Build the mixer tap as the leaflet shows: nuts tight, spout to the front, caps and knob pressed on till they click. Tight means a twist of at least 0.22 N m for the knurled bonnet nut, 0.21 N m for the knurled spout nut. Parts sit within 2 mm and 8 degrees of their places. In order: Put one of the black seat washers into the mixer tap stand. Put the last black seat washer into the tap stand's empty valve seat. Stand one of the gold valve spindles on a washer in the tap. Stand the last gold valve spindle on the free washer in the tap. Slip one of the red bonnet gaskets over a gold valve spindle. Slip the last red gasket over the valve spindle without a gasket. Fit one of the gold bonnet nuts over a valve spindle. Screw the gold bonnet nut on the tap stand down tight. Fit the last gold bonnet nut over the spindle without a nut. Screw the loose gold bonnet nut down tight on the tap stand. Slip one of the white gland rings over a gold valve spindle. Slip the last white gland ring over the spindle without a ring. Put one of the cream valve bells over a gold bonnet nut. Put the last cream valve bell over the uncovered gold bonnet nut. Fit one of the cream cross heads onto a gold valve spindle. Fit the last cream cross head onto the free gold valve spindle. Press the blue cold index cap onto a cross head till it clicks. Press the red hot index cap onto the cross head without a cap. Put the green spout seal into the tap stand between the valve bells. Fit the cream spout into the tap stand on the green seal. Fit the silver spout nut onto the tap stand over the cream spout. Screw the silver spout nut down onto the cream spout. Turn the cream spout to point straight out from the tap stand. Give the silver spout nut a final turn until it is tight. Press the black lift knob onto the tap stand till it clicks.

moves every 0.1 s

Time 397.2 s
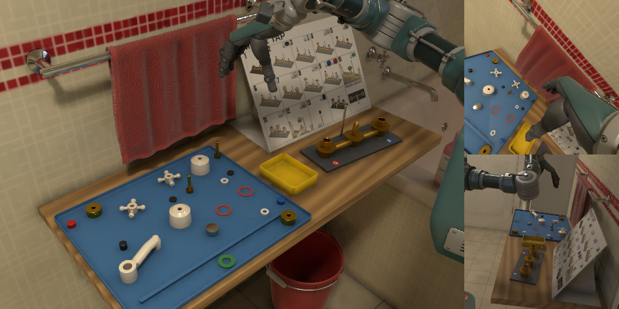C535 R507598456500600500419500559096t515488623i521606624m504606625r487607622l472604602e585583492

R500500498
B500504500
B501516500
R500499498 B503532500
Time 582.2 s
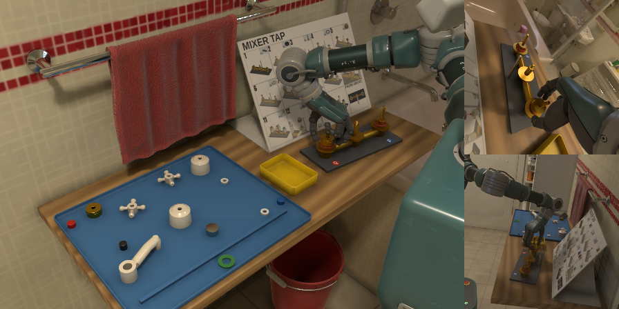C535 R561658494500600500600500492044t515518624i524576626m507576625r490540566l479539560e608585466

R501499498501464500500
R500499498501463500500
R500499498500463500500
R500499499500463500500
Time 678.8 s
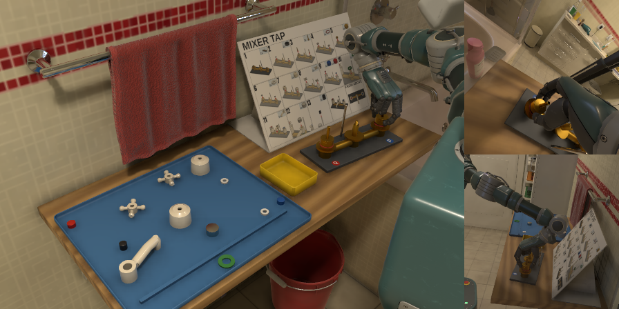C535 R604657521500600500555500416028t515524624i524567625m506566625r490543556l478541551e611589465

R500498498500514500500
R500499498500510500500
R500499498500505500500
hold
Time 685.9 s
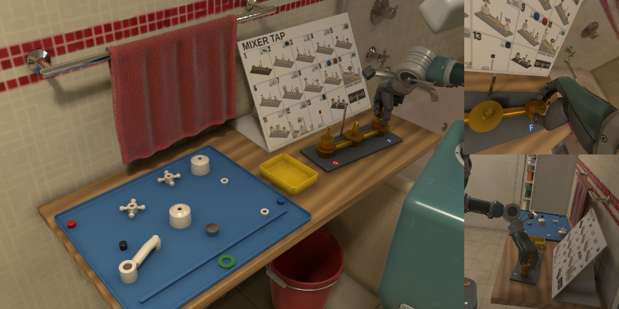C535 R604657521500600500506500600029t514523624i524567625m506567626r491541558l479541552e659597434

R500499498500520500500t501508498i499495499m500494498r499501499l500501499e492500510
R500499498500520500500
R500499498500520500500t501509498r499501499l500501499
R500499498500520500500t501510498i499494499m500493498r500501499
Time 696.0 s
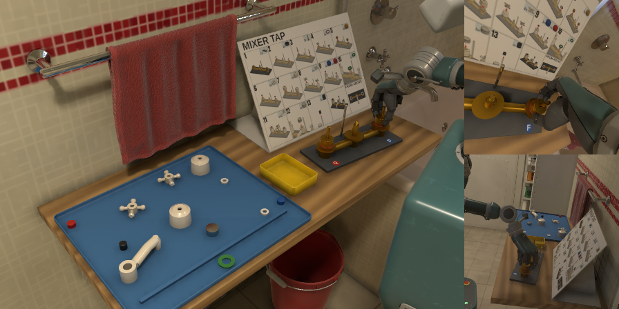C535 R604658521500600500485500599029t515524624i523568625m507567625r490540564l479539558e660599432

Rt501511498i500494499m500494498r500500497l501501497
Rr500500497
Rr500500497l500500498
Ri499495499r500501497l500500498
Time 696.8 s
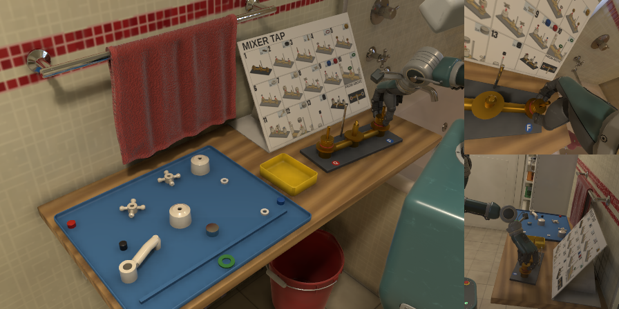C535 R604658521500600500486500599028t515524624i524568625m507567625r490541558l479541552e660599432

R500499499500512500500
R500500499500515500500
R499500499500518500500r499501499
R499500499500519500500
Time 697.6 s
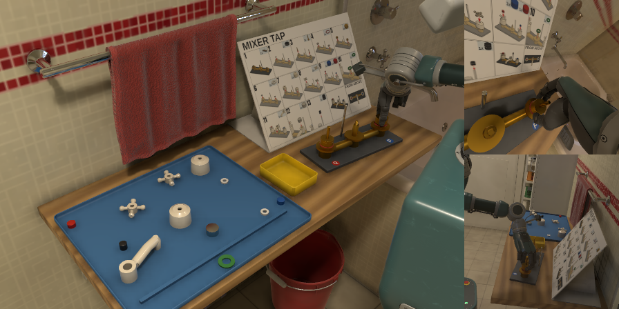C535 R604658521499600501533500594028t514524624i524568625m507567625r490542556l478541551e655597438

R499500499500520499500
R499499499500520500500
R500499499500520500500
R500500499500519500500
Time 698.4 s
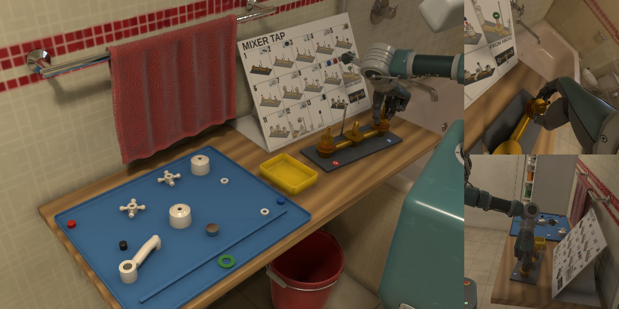C535 R604658521500600500578500562028t514524624i524567625m507567625r490543556l478541551e645592449

R500499498500520500500
R500499499500520500500
R500500499500520500500
R500500499500520500500
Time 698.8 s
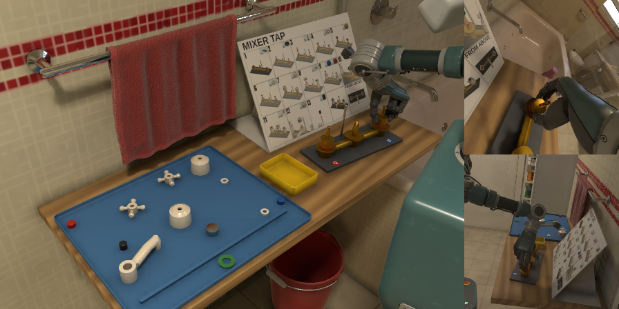C535 R604658521500600500593500538028t515524624i524568625m507567625r490543556l478541551e639590454

R500499499500520500500
R500499499500520500500
R500499499500520500500
R500499498500519500500e482495509
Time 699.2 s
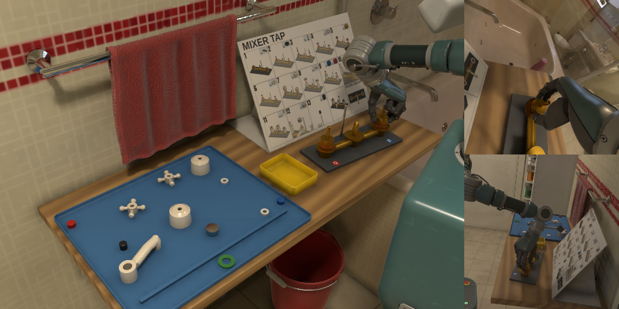C535 R604658521500600500599500510028t515524624i524568625m507567625r490543556l478541551e632588457

R500499499500519500500e482494508
R500499499500520500500e482496509
R500499499500520500500e482498508
R500499499500520500500e482498507
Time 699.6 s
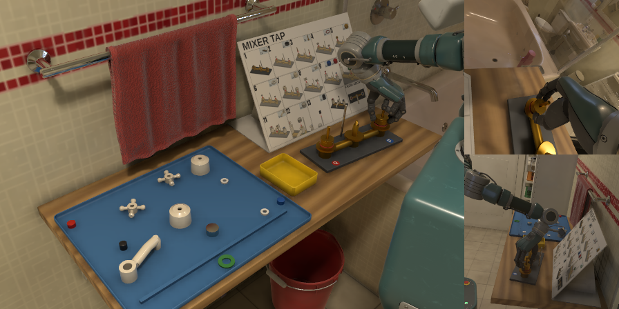C535 R604658521500600500598500482028t515524624i524568625m507567625r490543556l478541551e626587460

R500499499500520500500
R500499499500520500500
R500499498500520500500
R500499498500520500500
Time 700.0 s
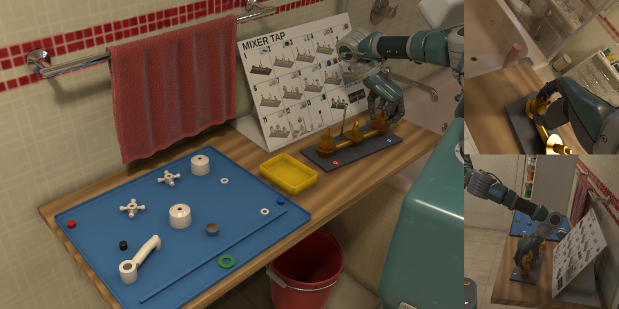C535 R604658521500600500590500456028t515524624i524568625m507567625r490543556l478541551e620586463

R500499498500520500500
R500499499500519500500
R500499499500519501500
R500499498500520500500
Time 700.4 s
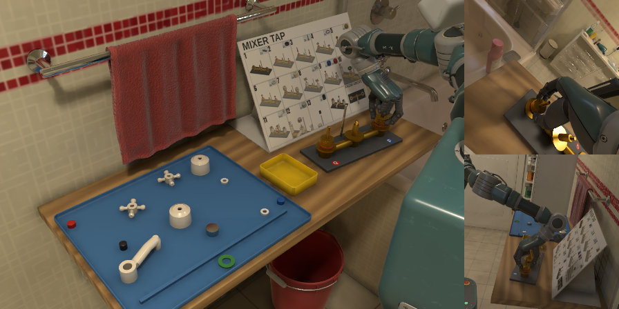C535 R604658521500600500574500433028t515524624i524568625m507567625r490543556l478541551e615587464

R500499498501520500500
R500499499500520500500
R500499498500519501500
R500499498500517500500
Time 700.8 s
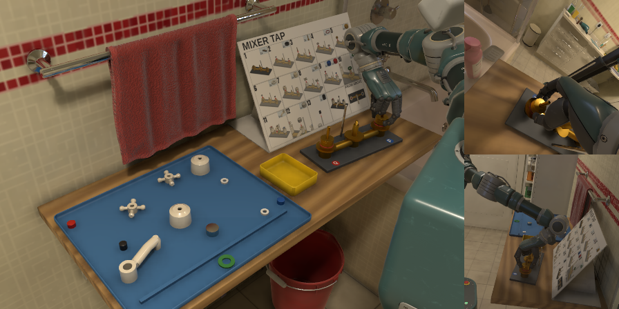C535 R604658521500600500553500415028t515525624i524568625m507568625r490543556l478541551e610589466

R500499498501513500500t503510498i499493498m499494499
R500499498501508500500
R500499498500504500500
hold
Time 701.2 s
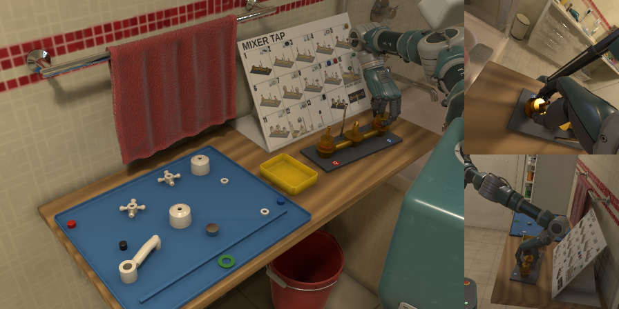C535 R604658521500600500541500409028t516525624i524568625m506567626r490543556l478541551e608591466

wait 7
Rt501507499i499495499m500496499
Rt500502500i500498500m500498500
Rt500499500i500501500m500501500
Rt500499500i500501500m500501500
Rt500498500i500502500m500502500
Rt500497500i500502500m500502500
Rt500494500i500505500m500507500r500499501l500499501
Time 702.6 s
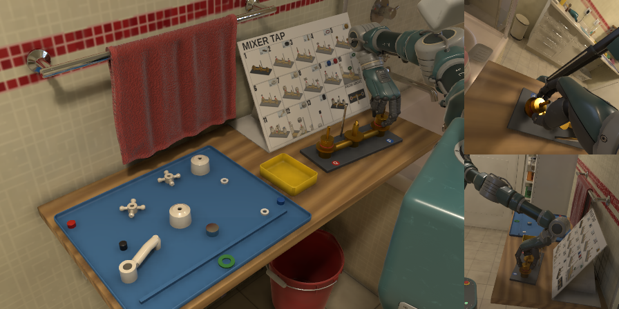C535 R604658521500600500541500409033t516522625i524571626m506570626r490543556l478541551e607591466

Ri500505500m500507499r500500503l501498503
Rm500505499r500499504l501498505
Rr500497505l500499503
Rr500498505l500500502
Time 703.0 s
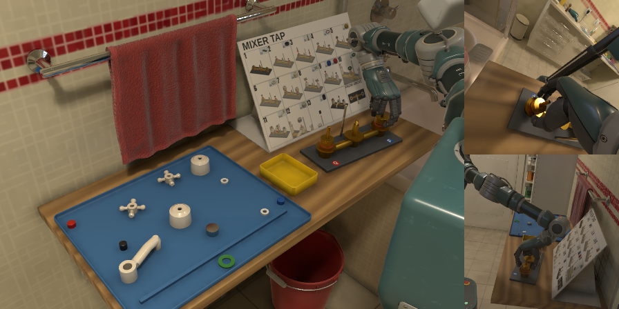C535 R604658521500600500541500409044t515518624i524576626m506577625r490541560l479539555e608591466

R501499497501496500500r500499505l500500502
R501499497500492500500
R500499497500487500500
R499499497500482500500r500500501l500500502
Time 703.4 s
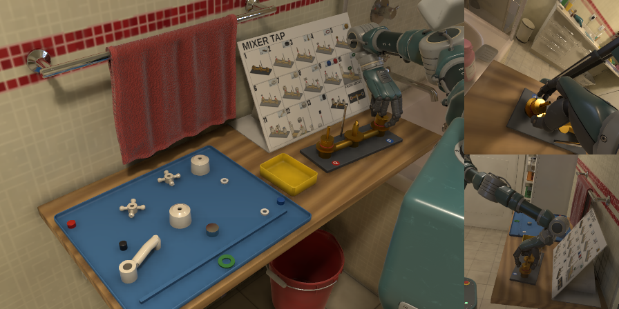C535 R604658521500600500550500413044t516517624i524576626m506577625r490540565l478539557e609590466

R500499497500476500500
R501499497500472500500
R500499498500468500500l501500501
R500499499500465500500
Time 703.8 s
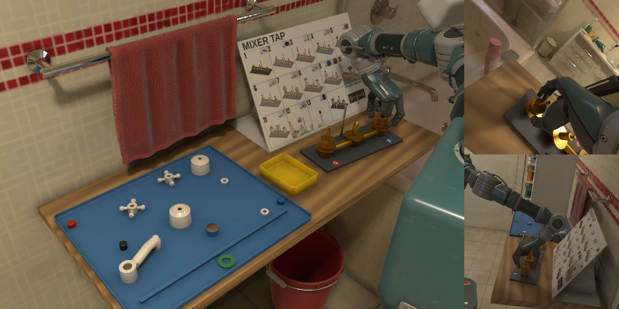C535 R604658521500600500578500438044t516517624i524576626m506577625r490540566l478539559e616588464

R500499499500464500500
R501499498500464500500
R501499498501463500500
R501499498501463500500
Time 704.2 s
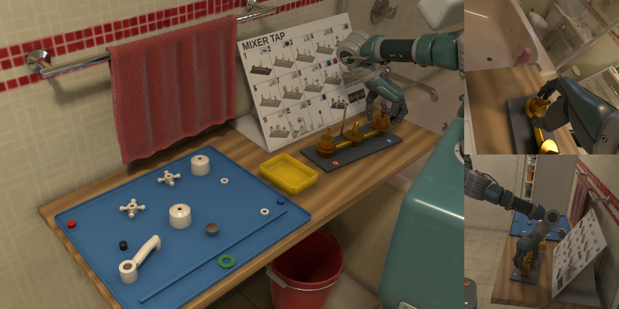C535 R604658521500600500599500485044t516517624i524576626m506577625r490540566l479539559e627587460

R500499498500463500500
R500499498500464500500
R500499498500464500500
R500499498500464500500e529510481
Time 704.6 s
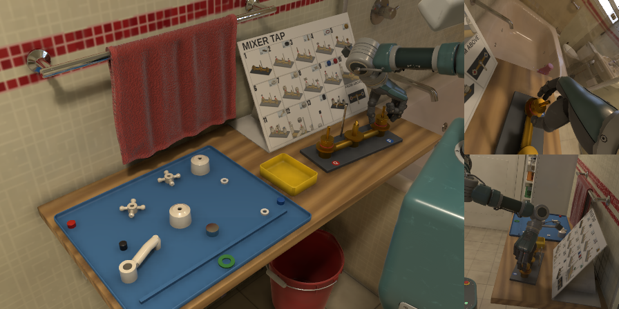C535 R604658521500600500593500536044t516517624i524576626m506577625r490540566l479539559e638589454

R500499498500463500500
R500499499500463501500e528515476
R501499498500463500500e528515475
R500500498501463500500e525514475
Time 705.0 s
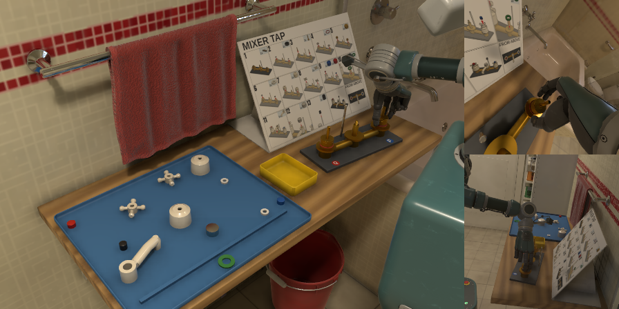C535 R604658521500600500563500578044t516517624i524576626m506577625r490540566l479539559e649595445

R501500498501463500500e523511475
R500500499500464501500e520509477
R501500499500467501500e516507480
R500499499500471501500e512505484
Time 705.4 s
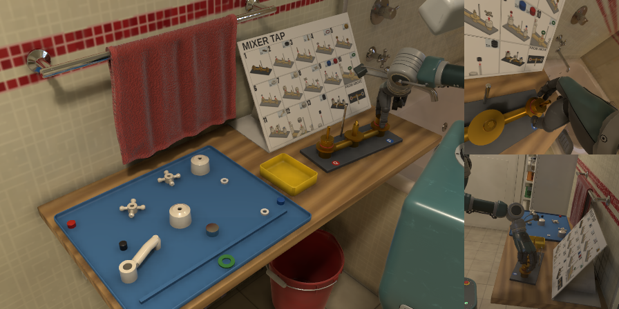C535 R604658520500600500518500598044t516517624i524576626m506577625r490540566l479539559e657599436

R500499499501476500500e508502489
R500500500501481500500e505502493
R500500500500486500500
R499499500500490500500
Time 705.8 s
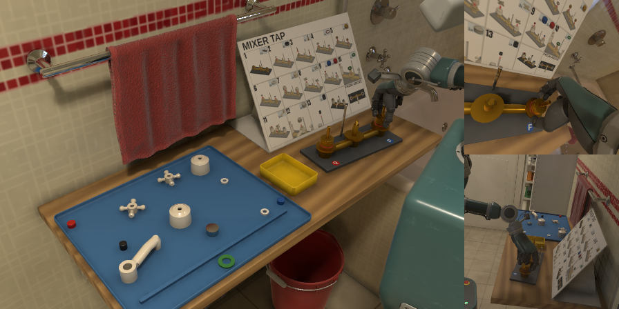C535 R604658521500600500489500599044t516517624i524576626m506577625r490540566l479539559e660599432

hold
hold
R500500499
Rt499505500i500494500m500495500
hold
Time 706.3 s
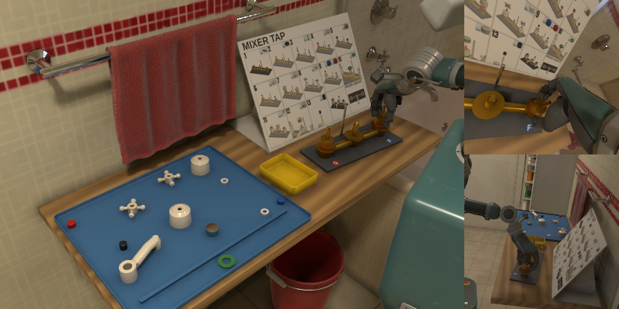C535 R604658521500600501485500599042t515518624i524575626m506576625r490540566l479539559e660599432

Rt500505500i500494500m500495500
Rt500505500i500494500m500495500
Rt500504500i500494500m500495500
Rt500499500i500494500m500495500
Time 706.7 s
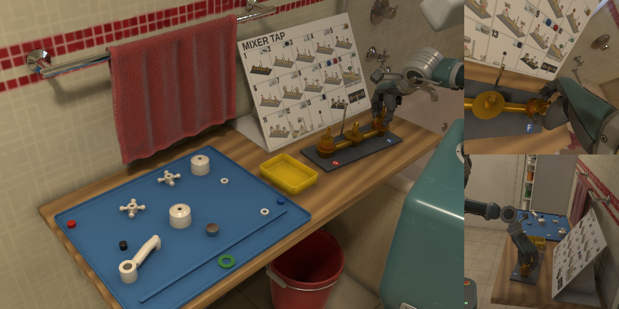C535 R604658521500600500485500599030t515523625i524568626m506569625r490540566l479539559e660599432

Rt500501500i499498500m500499500
Rt501507499i499496499m500499499
Rt501512497i499495498m500497498r500500497l500500498
Rt501514497i499494498m500495498
Rt501512497i499493498r500500497l501500497
R500499499t501512497i499492498r500500497
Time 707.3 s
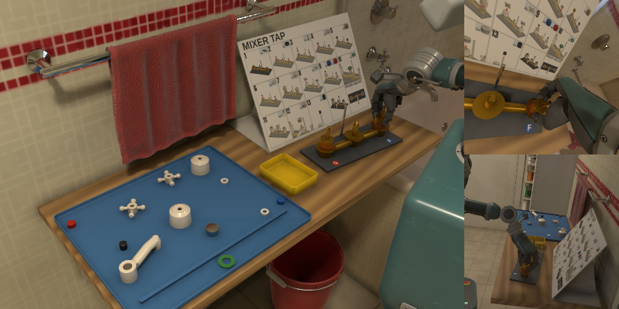C535 R604658521500600500485500599028t515524624i524567626m506568625r490540562l479539556e660599432

Rl501501498
Rm500495499r500500497l500500498
hold
Rr500501497l500500498
hold
R500499499500501500500
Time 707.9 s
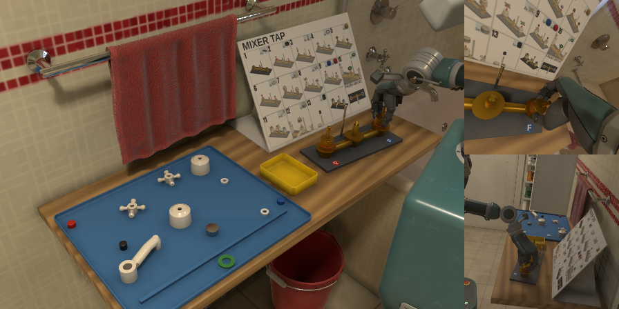C535 R604658521500600501485500599028t515524624i524566626m506568625r490541558l479540553e660599432

R500499499500504500500r500501498l500501498
R500499499500508500500
R500499499500513500500
R500499499500517500500r499501499l500501499
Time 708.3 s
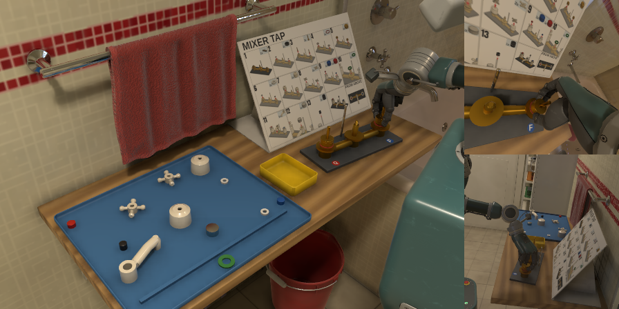C535 R604658521500600500499500600028t515524624i524566626m506568625r490542557l478541551e660599433

R500499499500519500500e493500509
R500499499500520500500e492500510
R500499499500520500500e491499511
R499500499500520500500
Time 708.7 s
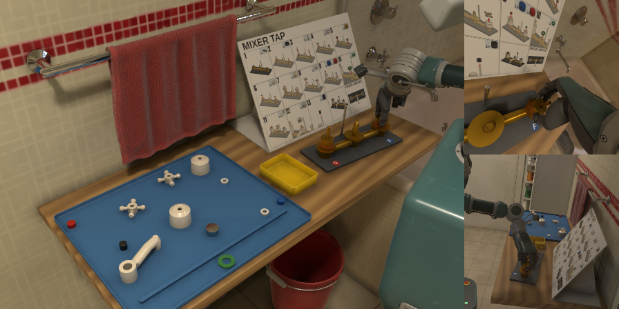C535 R604658521500600501526500597027t514524624i524566626m506568625r489542556l478542551e657598437

R500499498500520500500
R500499498500520500500
R500499499500520500500
R500499499499520500500
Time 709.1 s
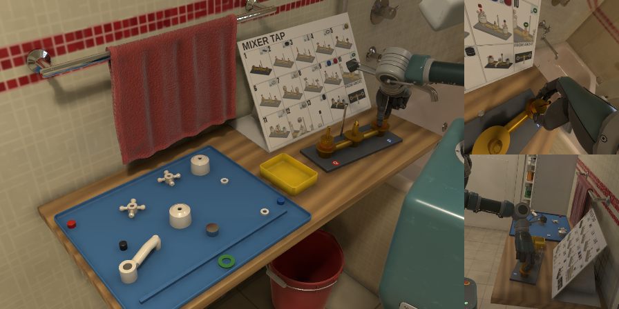C535 R604658521500600501552500585027t514524624i524566626m506568625r489542556l478542551e653596442

R500499499499519500500
R500499498500519499500
R500499498500520499500
R500499499500520500500
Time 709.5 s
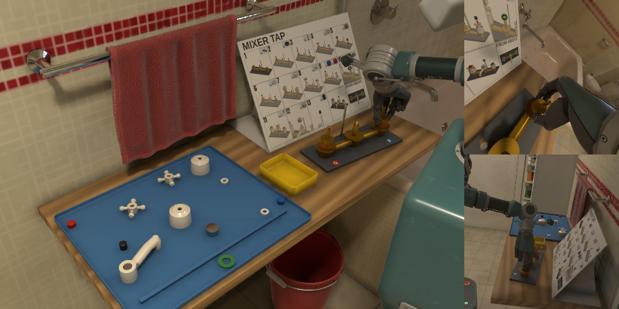C535 R604658521500600500574500568027t514525624i525566626m506568625r489542556l478542551e647593447

R500499498500520500500
R500499498500520500500
R500499498500520500500t503512498m500495498r500501499
R500498498500520500500
